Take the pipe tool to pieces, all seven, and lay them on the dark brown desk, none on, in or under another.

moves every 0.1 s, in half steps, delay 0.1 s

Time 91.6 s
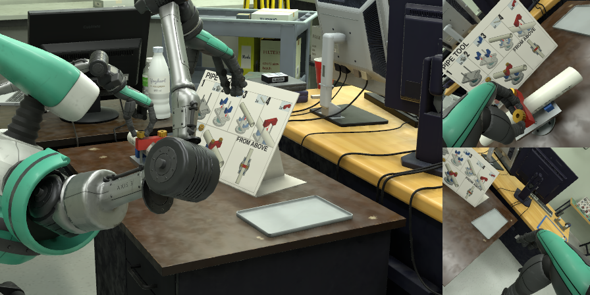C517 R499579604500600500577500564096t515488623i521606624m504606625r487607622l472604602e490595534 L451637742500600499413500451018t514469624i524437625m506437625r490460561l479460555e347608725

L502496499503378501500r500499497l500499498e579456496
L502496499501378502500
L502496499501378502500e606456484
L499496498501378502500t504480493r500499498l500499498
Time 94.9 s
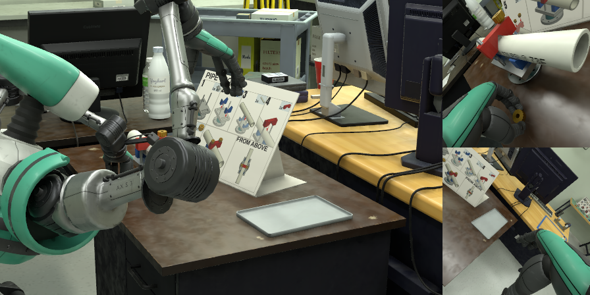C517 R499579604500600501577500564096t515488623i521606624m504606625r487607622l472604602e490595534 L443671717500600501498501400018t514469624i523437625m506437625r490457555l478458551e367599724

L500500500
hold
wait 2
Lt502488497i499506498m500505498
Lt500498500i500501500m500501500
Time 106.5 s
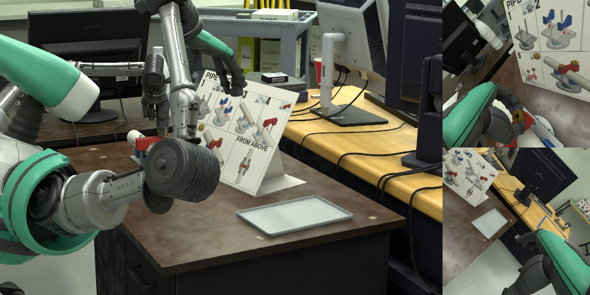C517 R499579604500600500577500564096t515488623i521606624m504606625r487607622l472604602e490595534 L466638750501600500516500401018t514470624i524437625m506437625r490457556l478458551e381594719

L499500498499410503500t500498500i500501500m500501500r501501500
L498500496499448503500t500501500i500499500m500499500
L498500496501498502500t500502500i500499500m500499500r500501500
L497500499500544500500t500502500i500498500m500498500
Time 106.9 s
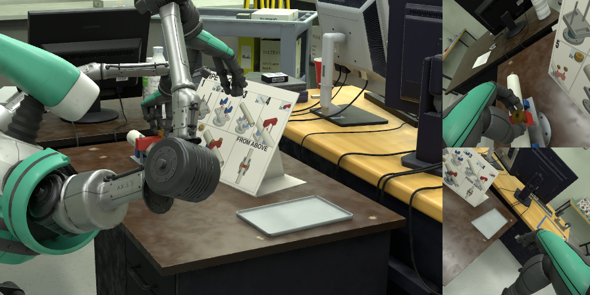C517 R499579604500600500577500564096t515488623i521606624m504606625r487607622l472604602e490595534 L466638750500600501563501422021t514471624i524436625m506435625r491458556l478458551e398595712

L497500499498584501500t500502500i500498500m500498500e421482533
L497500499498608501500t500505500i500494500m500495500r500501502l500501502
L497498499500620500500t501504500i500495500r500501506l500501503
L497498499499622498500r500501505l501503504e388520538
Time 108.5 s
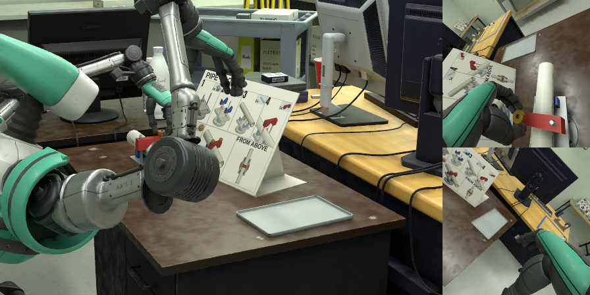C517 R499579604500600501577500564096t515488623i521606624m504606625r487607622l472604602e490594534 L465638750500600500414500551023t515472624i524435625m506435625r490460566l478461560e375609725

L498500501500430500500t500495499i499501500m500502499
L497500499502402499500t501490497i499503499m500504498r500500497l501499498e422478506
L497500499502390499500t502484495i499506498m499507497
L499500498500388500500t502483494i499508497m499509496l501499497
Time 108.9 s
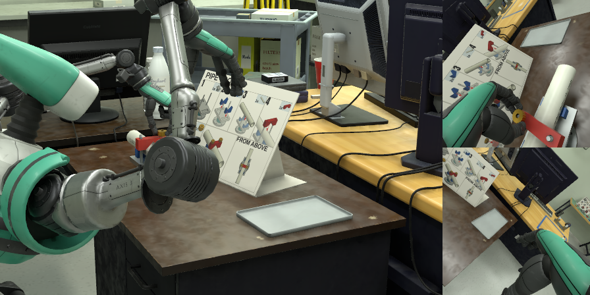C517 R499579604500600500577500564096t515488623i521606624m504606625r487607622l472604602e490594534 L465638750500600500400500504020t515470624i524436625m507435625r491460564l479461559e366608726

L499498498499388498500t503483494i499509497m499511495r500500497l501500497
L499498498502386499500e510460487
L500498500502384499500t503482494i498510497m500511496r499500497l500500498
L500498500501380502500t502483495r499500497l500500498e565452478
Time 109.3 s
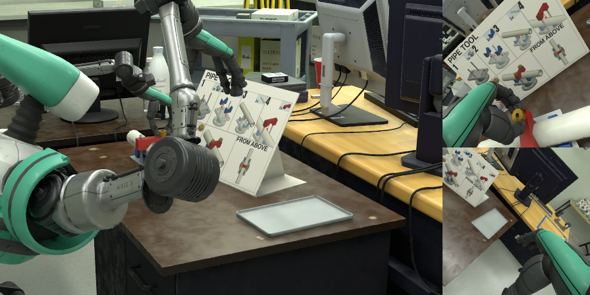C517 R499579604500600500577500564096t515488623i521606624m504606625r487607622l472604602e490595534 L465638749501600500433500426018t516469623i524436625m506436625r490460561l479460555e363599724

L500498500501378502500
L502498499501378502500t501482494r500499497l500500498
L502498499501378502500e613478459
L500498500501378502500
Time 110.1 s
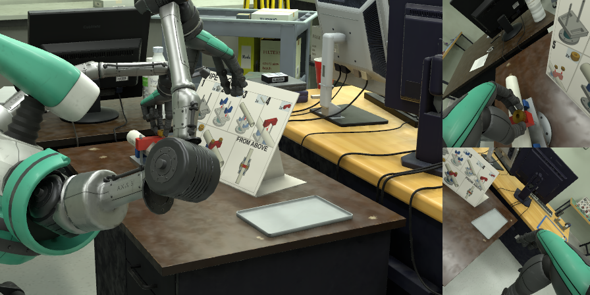C517 R499579604500600500577500564096t515488623i521606624m504606625r487607622l472604602e490595534 L466638750500600501562500422020t515471624i524436625m506436626r490460558l478460553e396594712

Lt501501500i500498500m500498499
Lt500502500i500497500m500498500
Lm500498500
L500498500500504500500t500502500i500498500m500498500
L500498500500520500500t500503500i500498500m500496500r500500503l501501502e481488506
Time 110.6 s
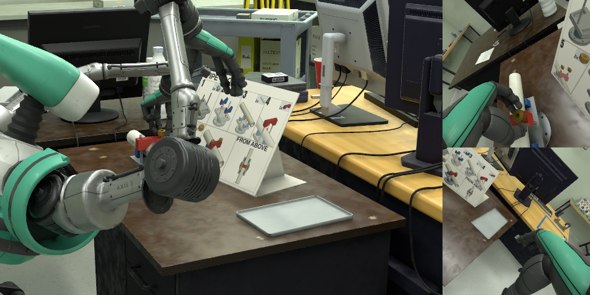C517 R499579604500600500577500564096t515488623i521606624m504606625r487607622l472604602e490595534 L466638750500600501566500425026t515474624i524432625m506433625r490460558l478460554e399595711

L497498499500544500500t500503500i500498500l501501504
L496500500500578500500r500501503
L498500501500604500500i500499500r500500502l500500503e400490542
L498500501500618500500t500501500r500500502
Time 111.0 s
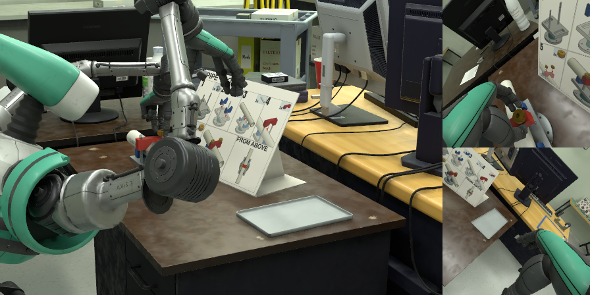C517 R499579604500600501577500564096t515488623i521606624m504606625r487607622l472604602e490594534 L466638750500600501534501406032t515476624i524430625m506430625r490461562l479461557e391593714

L499498498500620500500i500499500r500500502l500500502e392514537
L498498496500620500500r500500502
L499498498498620501500r500500502e413534525
L498496501497620499500
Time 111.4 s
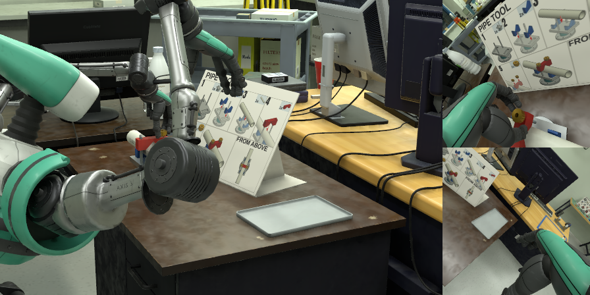C517 R499579604500600500577500564096t515488623i521606624m504606625r487607622l472604602e490595534 L466639749499600500445500417033t515477624i524429625m506430625r490460564l479461559e367597723

L498496501499618498500t500499500i500501500r500499502
L499500503499614498500t500496500m500502500r500499501
L502502504499610498500t500499500i500500501m500501500
L502500504497610499500t500498500i500501500m500501500
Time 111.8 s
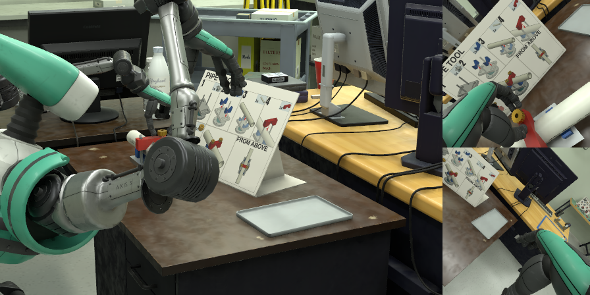C517 R499579604500600501577500564096t515488623i521606624m504606625r487607622l472604602e490595534 L465638749499600501404499471030t515475624i524430625m506430625r490460566l479461559e361603725

L501500502497614499500t500492498i500504499m500504499r500500498l500499499
L500498500497602499500t500496500i500505500m500504500r499500500l501500500
L500500500497580499500m500504500r500500501e569504489
L502498499497536499500t499504501i500503501m500503501r500500501l500500501
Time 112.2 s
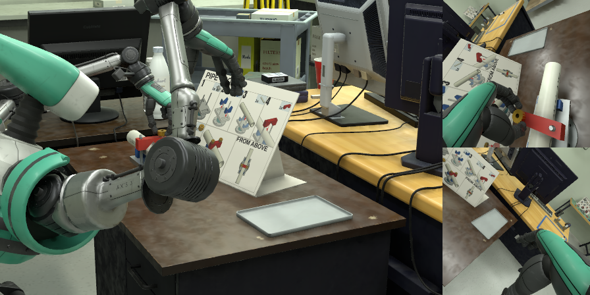C517 R499579604500600500577500564096t515488623i521606624m504606625r487607622l472604602e490595534 L465638750500600500409500542023t516471624i524434625m506434625r490460565l479461559e371609726

L502498499500488500500t500501500i500501500m500499500
L498498501500442500500t500492498i499503499m500503499r500500499l500500499
L496498500500408500500t501481495i499508497m500507497r500500497l501500497
L497498499500392500500t502478493i499510497m500510496
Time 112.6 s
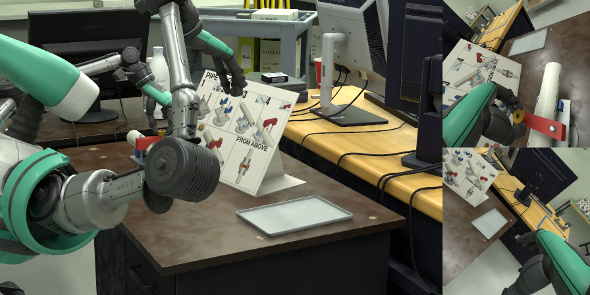C517 R499579604500600500577500564096t515488623i521606624m504606625r487607622l472604602e490595534 L465638750500600500404500528021t515471624i523435625m506436625r490460566l479461559e371608726

L499498498500388500500t503481494i499511497r500500497e451470493
L501498497501388497500m499510496r500500497l501500497
L501498497502388499500
L501498497502386499500r500500497e531460486
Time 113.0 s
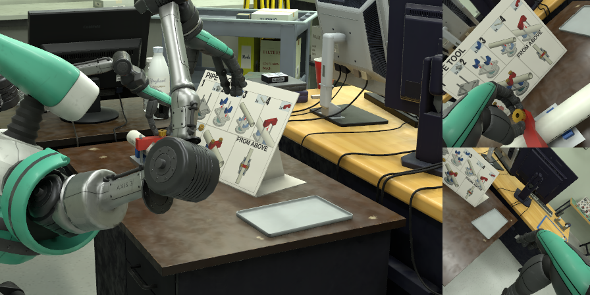C517 R499579604500600500577500564096t515488623i521606624m504606625r487607622l472604602e490595534 L465638749500600500416500445018t514469624i524437625m506436624r490460561l479461555e361602725

L502498499501382502500r500500497l500500498
L502498499501378502500e583456474
L502498499501378502500
L502498499503378501500m500508497r499499498l500499498e608472461
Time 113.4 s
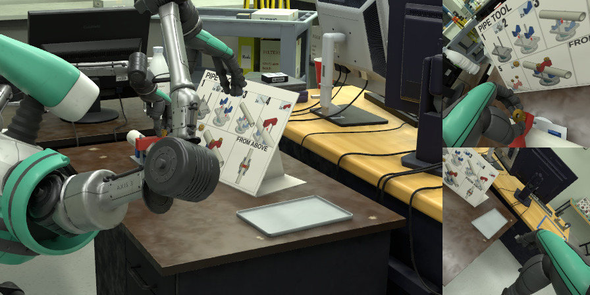C517 R499579604500600500577500564096t515488623i521606624m504606625r487607622l472604602e490595534 L466638750501600500483500402018t514469624i524437625m506437624r491460559l479461553e375594721

L503498501501378502500
L500498500501384502500t502487496i498506498m500505498l500500499
L500500500501408502500t501497500i500501500m500501500r501501501l500501501e591512460
L499500498501442502500t501500500i500499500m500499500
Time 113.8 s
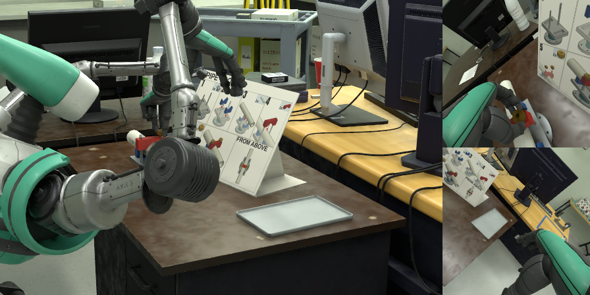C517 R499579604500600500577500564096t515488623i521606624m504606625r487607622l472604602e490595534 L466638750501600501550500413018t514470624i524437625m506437624r490459557l479460552e391594715

L497498499499492503500t501501500i501498500m500499500
L497500499499540503500t501501500i500498500m500498500
L498500501498582501500t500502500i500498500m500498500e423486534
L498500501500606500500t500505500i500495500m500495500r500500502l501500502
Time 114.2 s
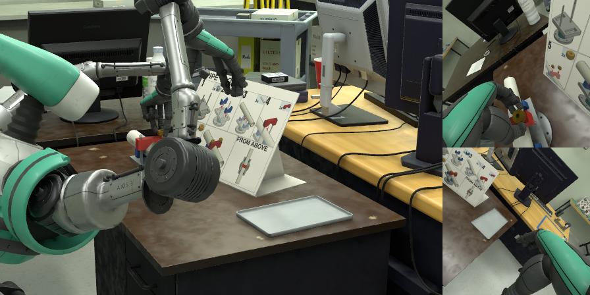C517 R499579604500600500577500564096t515488623i521606624m504606625r487607622l472604602e490595534 L466638750500600501547501412023t515472624i524435625m506435625r491460558l479461553e395594713

L497498499500618500500i500495500e387502541
L497498497500622500500t501504500r499499505l500499504
L497496497500622500500i499498500l500500504e398530532
L497500499499620498500m500499500r499500503l500501503
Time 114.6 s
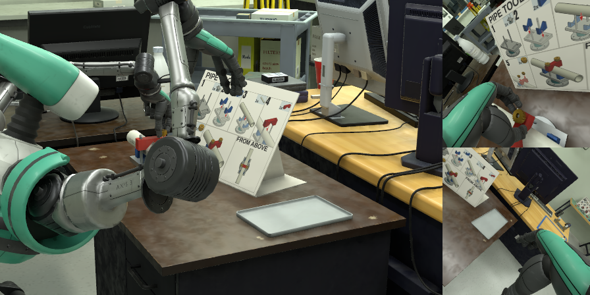C517 R499579604500600501577500564096t515488623i521606624m504606625r487607622l472604602e490594534 L465638749500600500469500405032t515477624i524430625m506430625r491460562l479461556e374594721

L500498500499618498500r500500502l500500502e434540518
L499498503499616498500t500498500r500500503l500500502
L499496503499614498500t500493499i500503500m500502500r500500501l500499501
L501496502499612498500t500498500i500502500r500500501l500500501
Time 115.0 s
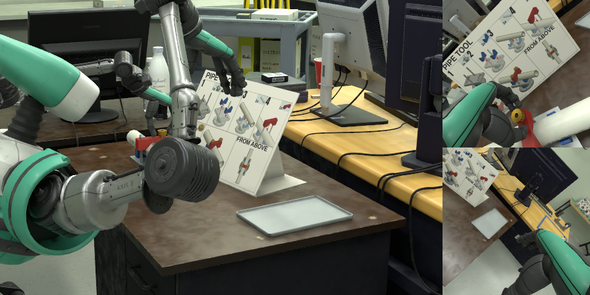C517 R499579604500600500577500564096t515488623i521606624m504606625r487607622l472604602e490595534 L465638749499600501410500457033t515477624i524429625m506429625r490460565l479461559e361602725

L501500502497612499500t500497500m500501500
L500502500497612499500t500501501i500501500
L500502500497598499500t500497500i500504500m501504500
L502500499499574498500t500496500
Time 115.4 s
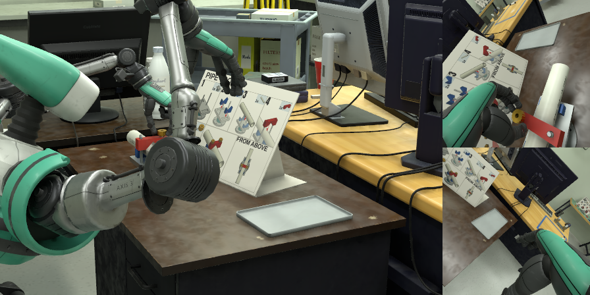C517 R499579604500600500577500564096t515488623i521606624m504606625r487607622l472604602e490595534 L465638749500600500405500531028t515474624i524431625m506431625r490460566l478461559e367609726

L502498499500544500500t500495500i500505500m500504501e545498489
Lt500501500i500504500m500504500
Lt500494498i500502499m500502499
L499500498498500501500t501486496i499505498m500505497r500500498l501499498
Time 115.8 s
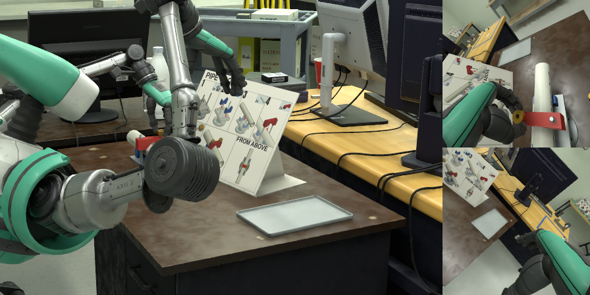C517 R499579604500600501577500564096t515488623i521606624m504606625r487607622l472604602e490595534 L465638749500600500416500555021t515472624i524437625m506436625r490460566l478461559e377609725

Lt502478493i499507497m499508496r500500497
Ll501500497
L499498498500492500500i499508498m500509497r500500497l500500498
L500498500500472500500m500509497r500500497l500500498
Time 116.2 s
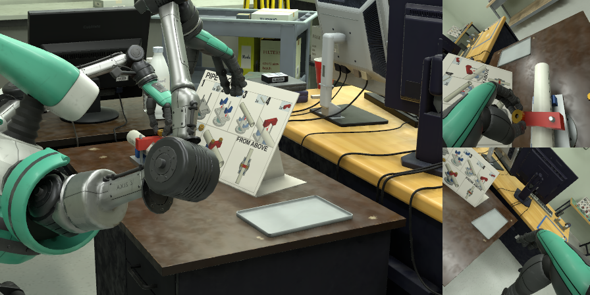C517 R499579604500600500577500564096t515488623i521606624m504606625r487607622l472604602e490595534 L465638750500600499416500555018t515469624i524437624m506436624r490460563l479460557e377610725

L501498502500446500500l500500498
L501498502502416499500r500500497l500499498e424488507
L500498500502396499500
L500500500502388499500r500499497l500499498
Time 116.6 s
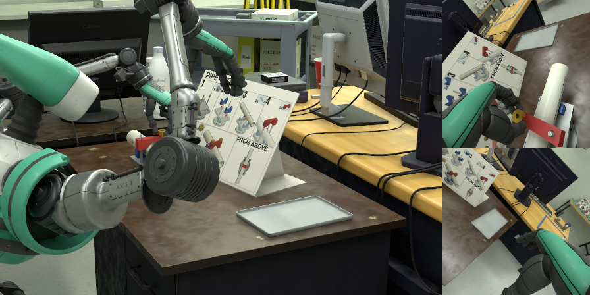C517 R499579604500600501577500564096t515488623i521606624m504606625r487607622l472604602e490595534 L465638749500600500401500515018t516469624i524437625m506436625r490460560l479460554e368609726

L500500500499388498500e471470493
L502500499499388498500
L502500499500386500500t501481493r499499498l500499498e527456486
L502500499500382500500
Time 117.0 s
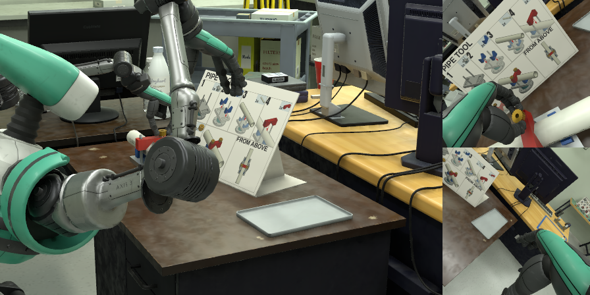C517 R499579604500600501577500564096t515488623i521606624m504606625r487607622l472604602e490594534 L465638749501600500418500442018t516469624i524437625m506436625r490459557l479459553e361603725

L503498501500380500500e573456477
L501500502500378500500t501481494i498509497r500498499
L498500501501378502500
L498500501499378503500e616486460
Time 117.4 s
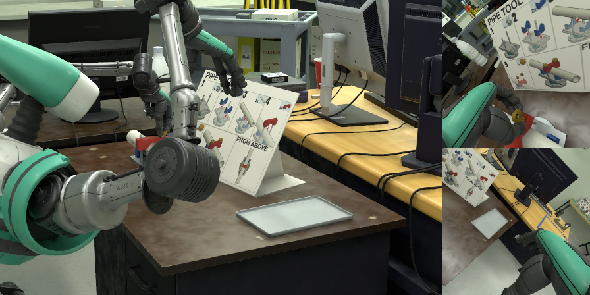C517 R499579604500600500577500564096t515488623i521606624m504606625r487607622l472604602e490595534 L466638750501600500487501401018t515469624i524437625m506436625r490458556l478458551e373595721

L500500500499380503500t501484495i499506498m500507497
L500498500501400502500t500494498i500502499m500503499
L499500498501430502500t500500499i500499500m500499500r500501500
L497500499500480500500t500501500i500499500m500499500e519498487
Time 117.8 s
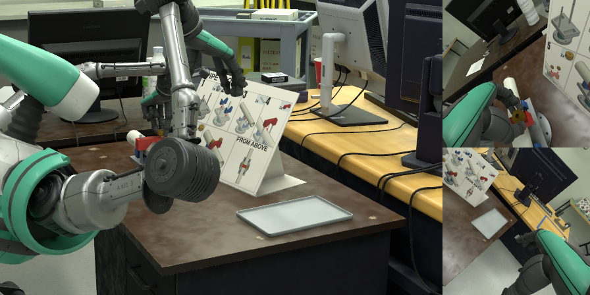C517 R499579604500600500577500564096t515488623i521606624m504606625r487607622l472604602e490595534 L466638750500600501561501421020t515471624i524437625m506436625r490457556l478458551e398596712

L497500499500526500500t500501500i500498500m500498500
L497498499500572500500t500502500i500498500m500498500
L498498501498602501500t500505500i500495500m500495500r500500501l500500501
L498498501498618501500t500506500i500495500r500502503l500502504e392500543
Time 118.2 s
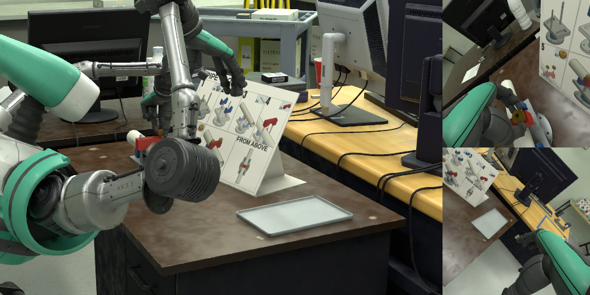C517 R499579604500600501577500564096t515488623i521606624m504606625r487607622l472604602e490595534 L466638750500600501536501407024t515473624i524434625m506433625r490458556l478458551e392594714

L498498501500622500500t500504500r500501506l500501503
L499498498499622498500r500501504l501502505e395524533
L499498498499622498500i500499501l500500503
L499496498499620498500r500499504l500500503
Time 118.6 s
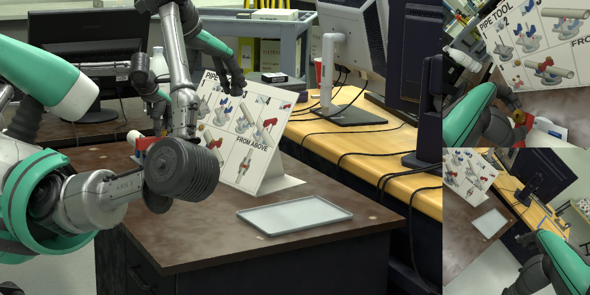C517 R499579604500600501577500564096t515488623i521606624m504606625r487607622l472604602e490595534 L466638750499600500456500410033t515477624i524430625m506430625r490459561l478460556e372596722

L498498501499618498500t500499500r500500505l501501503e450540516
L499498503499616498500t501497500i500502499m500501500
L499498503498612496500t500500501i500501500m500500501l501501502
L499496503498612496500t500499500i500502499m500501500
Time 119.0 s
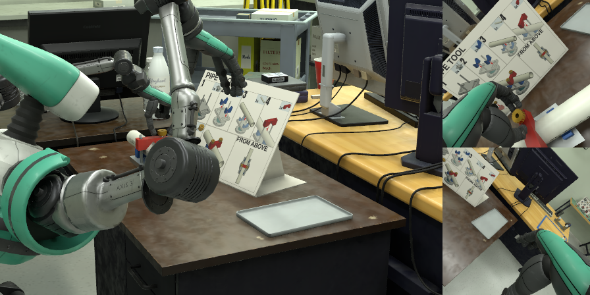C517 R499579604500600500577500564096t515488623i521606624m504606625r487607622l472604602e490595534 L465638749499600500402499478030t515476624i524431625m506430625r490459566l479461559e362605726

L500496500499614498500t501494499i499505499m500503499r500500499l500500499e555524502
L502498499499604498500t500496500i500504500m500505500r500501500l500499500
L502500499497582499500l500499500
Lt500498501i500502501m500504501r500500501l500500501
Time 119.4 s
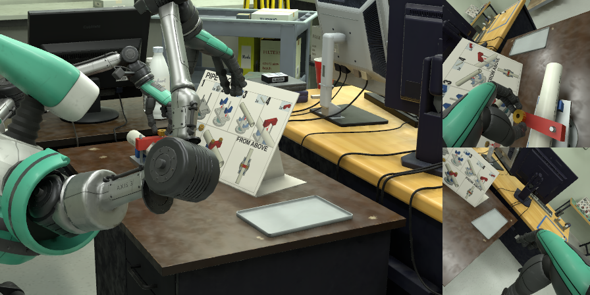C517 R499579604500600500577500564096t515488623i521606624m504606625r487607622l472604602e490595534 L465638750500600500409500540024t515472624i523434625m506433625r490460565l479461559e371608726

L499500498499492498500t500497500i500504500m500504500
L497498499502446499500t500498499i500501499m500501499e444488507
L496498500500412500500t501490497i499504499m500504498r500500498l500500498
L497498499500394500500t502483494i499507497m500508496r500500497l501500497
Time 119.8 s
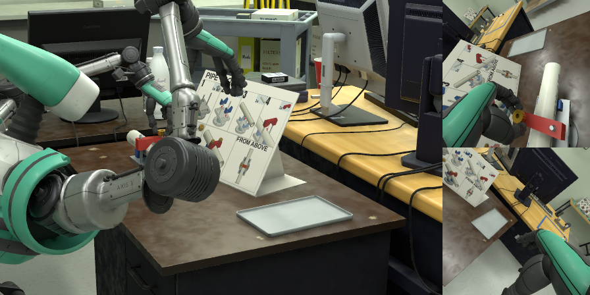C517 R499579604500600500577500564096t515488623i521606624m504606625r487607622l472604602e490595534 L465638750500600500405500530021t515472624i524436625m506435625r490460566l479461560e371609726

Re500504500 L499500498499388498500t502481494i498510497m500511496e446472496
L501500497502388499500i499511497r500500497l501499497
L501498497502386499500m499511496r500500497
L501498497500384500500l500500498
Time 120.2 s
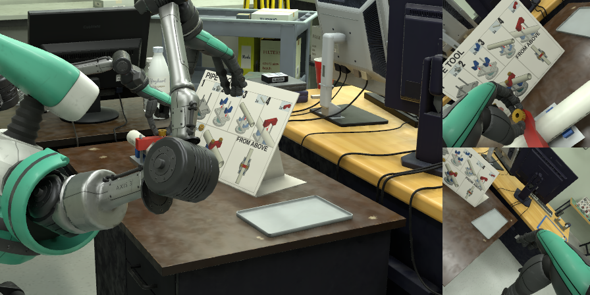C517 R499579604500600501577500564096t515488623i521606624m504606625r487607622l472604602e490595534 L465638749500600500410500456018t515469623i524437625m507436625r490460562l479460556e361603725

L502500499500380500500t503482495r500500497l500500498e555458482
L500500500503378501500
L500498500503378501500r500500497l500499498e593458468
L500500500503378501500
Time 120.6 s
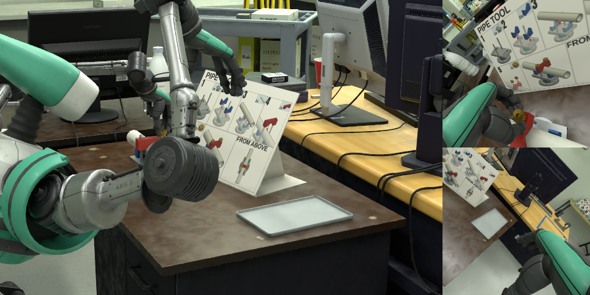C517 R499579604500600501577500564096t515488623i521606624m504606625r487607622l472604602e490594534 L466638749500600500470500404018t515469624i524437625m506437625r491460559l479460554e370596722

L500500500501378502500t502482494r500499498l500499498
L500500500501382502500t501487496i498507498m500507497e612502453
L500500500501406502500t500496499i499502499m500502499r500500501l500500501
L500500500501434502500t500501500i500499500m500499500
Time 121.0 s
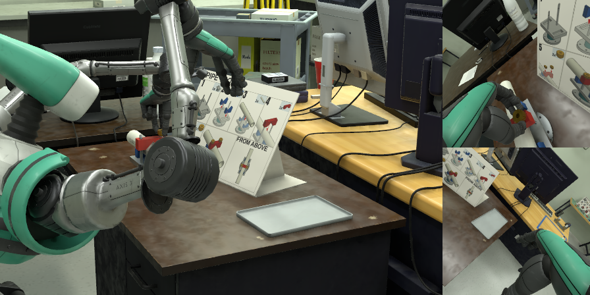C517 R499579604500600500577500564096t515488623i521606624m504606625r487607622l472604602e490594534 L466638750501600500549500413018t515470624i524437625m506437625r491459557l478459552e391593715

L499500498501466502500t500501500i500498500m500498500
Lt500501500i500498500m500498500
Lt500502500i500497500m500498500
L498500501500500500500t500503500i500497500m500497500
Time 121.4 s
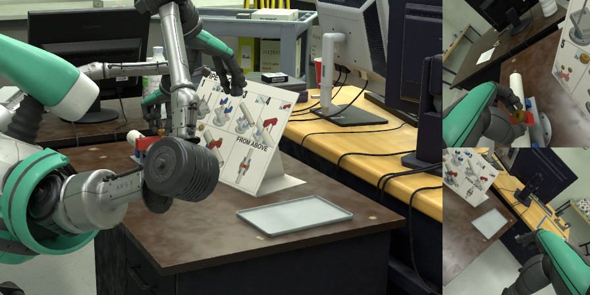C517 R499579604500600500577500564096t515488623i521606624m504606625r487607622l472604602e490594534 L466638750500600500567501426023t515472624i524434625m506435625r491460559l478459553e400595711

Lt500501500i501500500m499500500
L500500500500514500500t500504500i500497500m500496500r500500502l500500501
L500500500500534500500l500500503
L500498500500564500500i499497500e436484528
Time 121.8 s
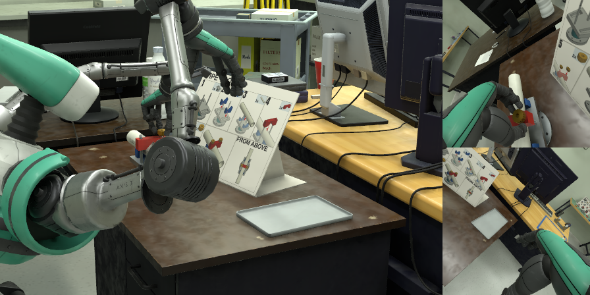C517 R499579604500600501577500564096t515488623i521606624m504606625r487607622l472604602e490594534 L466638750499600500559501419030t515476624i525431625m505431625r491460560l478459555e397594712

L498498501499594498500r500500502
L497496499499614498500l500500502e388492543
L497498499500620500500m501500500r500500502
L499500498500622500500r500500502e395524535
